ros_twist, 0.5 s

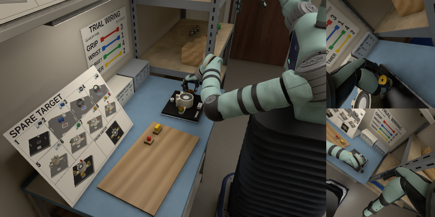R 267 -184 433, -34 7 -94, 92 -19 -34, 81, tips 13 -10 103, 18 89 104, 3 90 105. L 470 -100 49, 0 0 -100, -97 23 0, 23, tips 14 -21 105, 20 -56 105, 5 -57 105. Base. Camera 274 894 712, 26 -75 -61, -95 -32 0

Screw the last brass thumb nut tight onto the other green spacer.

right_twist: {linear: {x: 0.000, y: 0.000, z: 0.000}, angular: {x: 0.00, y: 0.00, z: 0.00}}
right_gripper: {position: 0.081}
right_thumb: {thumb_x: 0.000, thumb_y: 0.000, thumb_z: 0.000}
right_index: {index_x: 0.000, index_y: 0.000, index_z: 0.000}
right_middle: {middle_x: 0.000, middle_y: 0.000, middle_z: 0.000}
left_twist: {linear: {x: 0.000, y: 0.000, z: 0.000}, angular: {x: 0.00, y: 0.00, z: 0.00}}
left_gripper: {position: 0.044}
left_thumb: {thumb_x: -0.001, thumb_y: 0.019, thumb_z: 0.000}
left_index: {index_x: 0.000, index_y: -0.019, index_z: 0.000}
left_middle: {middle_x: 0.000, middle_y: -0.019, middle_z: 0.000}
cmd_vel: {linear: {x: 0.000, y: 0.000}, angular: {z: 0.000}}
